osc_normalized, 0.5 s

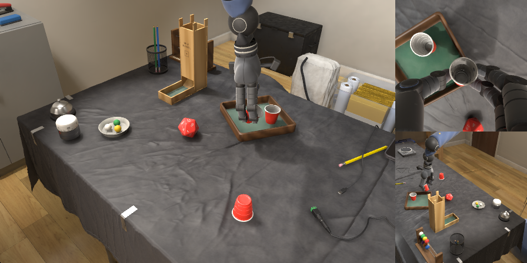R 966 -575 92, 8 -14 -99, -89 -45 -1, 33, tips 0 -26 177, 15 31 178, -15 27 178. Camera 276 -1026 623, 58 56 -60, 69 -72 -1

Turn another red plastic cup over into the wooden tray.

[0.437, 0.265, -0.004, -0.430, -0.249, 0.192, 0.76, 0.000, 0.000, 0.000, 0.000, 0.000, 0.000, 0.000, 0.000, 0.000]
